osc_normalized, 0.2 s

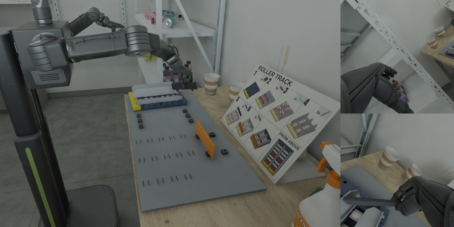R 644 -25 110, -1 0 -100, 100 -7 -1, 0, tips 1 33 102, 18 38 103, 6 45 104, -8 36 47, -18 35 43. L 390 443 279, 31 0 -95, -95 0 -31, 81, tips 13 10 103, 18 -89 104, 3 -90 105, -11 -90 102, -24 -88 86. Base. Camera 251 -1100 541, 25 85 -46, 96 -28 0

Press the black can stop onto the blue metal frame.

[-0.001, 0.092, -0.098, 0.000, 0.000, 0.000, 1.00, 0.000, 0.000, 0.000, 0.002, 0.012, 0.005, -0.001, -0.006, -0.002, 0.000, 0.000, 0.000, 0.000, 0.000, 0.000, 0.000, -0.003, 0.001, 0.000, 0.000, 0.000, -1.00, 0.000, 0.000, 0.000, 0.000, 0.000, 0.000, 0.000, 0.000, 0.000, 0.000, 0.000, 0.000, 0.000, 0.000, 0.000, 0.000, 0.000, 0.000]
